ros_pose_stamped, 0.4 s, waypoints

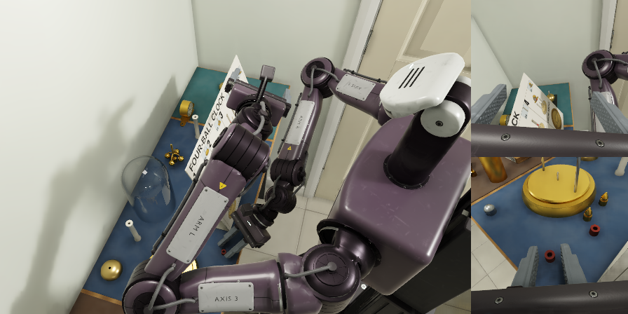R 334 190 25, 31 76 -58, 92 -38 0, 28. L 401 -45 423, 42 -83 -36, -90 -34 -27, 110. Base. Camera 84 476 1017, 34 -45 -82, -80 -60 0
right_pose: {position: {x: 0.3338, y: 0.1899, z: 0.0252}, orientation: {x: -0.738, y: -0.494, z: -0.382, w: 0.256}}
right_gripper: {position: 0.0284}
left_pose: {position: {x: 0.4013, y: -0.0447, z: 0.4231}, orientation: {x: 0.631, y: -0.531, z: 0.520, w: 0.223}}
left_gripper: {position: 0.1100}
base: {forward: 0.0000, left: 0.0000, turn_left: 0.000}

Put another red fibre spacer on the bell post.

right_pose: {position: {x: 0.3356, y: 0.1954, z: 0.0154}, orientation: {x: -0.738, y: -0.494, z: -0.382, w: 0.256}}
left_pose: {position: {x: 0.4013, y: -0.0444, z: 0.4231}, orientation: {x: 0.631, y: -0.531, z: 0.520, w: 0.223}}
